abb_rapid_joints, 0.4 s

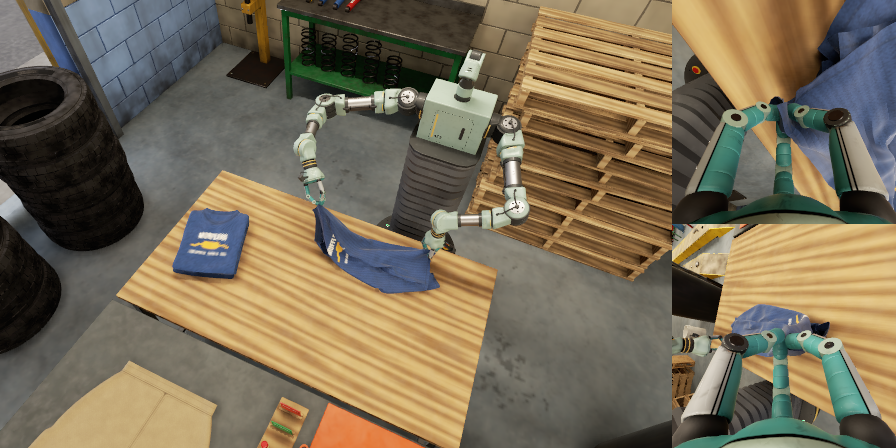R joints 56 73 -59 87 -78 55 -79, 572 -397 279, 55 56 -61, -22 -61 -76, 0, tips 0 -8 144, 2 8 143, -6 -2 142. L joints 73 26 -104 98 -134 85 61, 457 100 61, 0 0 -100, 99 16 0, 2, tips 0 11 144, 7 -5 142, -7 -5 142. Torso joints 476. Base. Camera 1591 62 1604, -57 -21 -80, -40 91 4
T_ROB_R: MoveAbsJ [56.2,72.7,-58.6,87.4,-78.0,55.3,-78.6], vmax, fine, tool0;
T_ROB_R: g_MoveTo 0.0;
T_ROB_R: Set_thumb [0.0,-7.7,144.3];
T_ROB_R: Set_index [1.7,8.3,142.5];
T_ROB_R: Set_middle [-6.4,-1.8,142.0];
T_ROB_L: MoveAbsJ [73.3,25.6,-103.9,97.6,-133.7,85.1,61.4], vmax, fine, tool0;
T_ROB_L: g_MoveTo 2.3;
T_ROB_L: Set_thumb [0.0,10.7,143.8];
T_ROB_L: Set_index [6.8,-4.5,142.0];
T_ROB_L: Set_middle [-7.3,-4.8,142.2];
Set_torso [475.8];
Set_base [0.0,0.0,0.0];

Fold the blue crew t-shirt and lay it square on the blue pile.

T_ROB_R: MoveAbsJ [56.2,72.7,-58.6,87.4,-78.1,55.3,-78.5], vmax, fine, tool0;
T_ROB_R: g_MoveTo 36.4;
T_ROB_R: Set_thumb [0.0,20.0,123.5];
T_ROB_R: Set_index [-25.1,-14.6,112.6];
T_ROB_R: Set_middle [25.6,-15.1,112.1];
T_ROB_L: MoveAbsJ [69.8,28.0,-105.8,104.5,-139.5,84.5,67.8], vmax, fine, tool0;
T_ROB_L: g_MoveTo 28.7;
T_ROB_L: Set_thumb [0.0,-15.4,124.7];
T_ROB_L: Set_index [-22.3,13.3,114.9];
T_ROB_L: Set_middle [22.8,13.2,114.2];
